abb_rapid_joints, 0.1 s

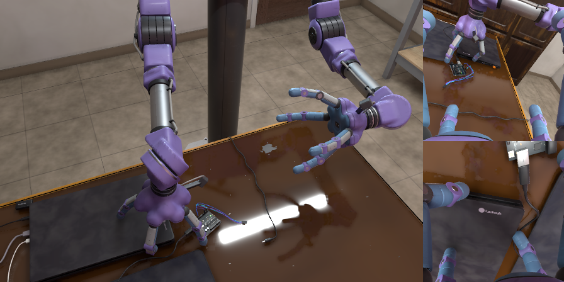R joints 55 5 30 28 -103 56, 750 -349 33, -2 -12 -99, 89 -46 4, 99, tips 0 -59 179, 116 0 177, 1 59 179, -116 0 177. L joints 30 4 64 -127 111 -144, 660 30 225, 2 -100 -7, -38 -7 92, 195, tips 0 110 179, 110 0 179, 0 -109 179, -110 0 179. Camera 1271 -327 904, -67 14 -73, 20 98 1
T_ROB_R: MoveAbsJ [54.8,4.7,29.7,28.0,-102.7,55.8], vmax, fine, tool0;
T_ROB_R: g_MoveTo 98.9;
T_ROB_R: Set_thumb [0.0,-59.4,179.1];
T_ROB_R: Set_index [115.9,0.0,177.1];
T_ROB_R: Set_middle [1.3,59.2,178.9];
T_ROB_R: Set_ring [-115.7,0.0,177.3];
T_ROB_L: MoveAbsJ [30.1,3.7,63.7,-126.6,110.6,-144.3], vmax, fine, tool0;
T_ROB_L: g_MoveTo 195.4;
T_ROB_L: Set_thumb [0.0,109.7,178.9];
T_ROB_L: Set_index [109.8,0.0,178.8];
T_ROB_L: Set_middle [-0.1,-109.4,178.6];
T_ROB_L: Set_ring [-109.8,0.0,178.8];

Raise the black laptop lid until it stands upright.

T_ROB_R: MoveAbsJ [53.8,4.8,31.9,28.3,-104.0,56.2], vmax, fine, tool0;
T_ROB_R: g_MoveTo 84.2;
T_ROB_R: Set_thumb [0.0,-49.4,177.2];
T_ROB_R: Set_index [116.1,0.0,177.0];
T_ROB_R: Set_middle [-2.5,43.6,175.0];
T_ROB_R: Set_ring [-115.3,0.0,177.5];
T_ROB_L: MoveAbsJ [30.0,3.7,63.8,-126.6,110.5,-144.2], vmax, fine, tool0;
T_ROB_L: Set_thumb [0.0,109.8,178.8];
T_ROB_L: Set_index [109.9,0.0,178.8];
T_ROB_L: Set_middle [0.0,-110.3,178.7];
T_ROB_L: Set_ring [-109.9,0.0,178.8];
